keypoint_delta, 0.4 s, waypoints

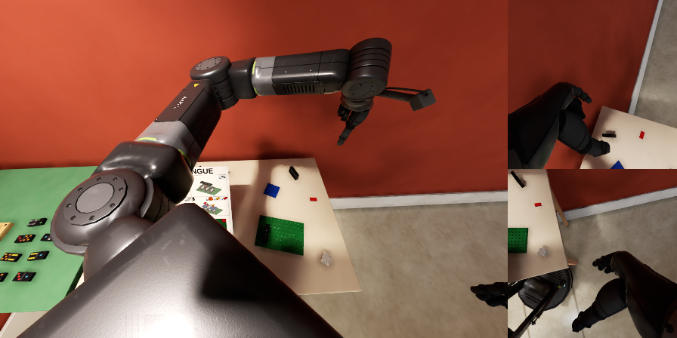R 470 427 -24, -59 77 -25, 46 58 67, 96, tips 15 -12 123, 21 106 124, 4 106 125, -13 107 122, -28 104 102. L 273 323 387, 0 100 0, -64 0 -77, 55, tips 15 1 124, 15 -95 126, 6 -44 74, -10 -41 66, -21 -40 59. Base. Head 40 52. Camera 721, 0 79 61, 100 0 0

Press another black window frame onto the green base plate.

R500500500500500500500500500 L476608549527500481474501519t500500500m500500500r500500500l500500500 B500500500
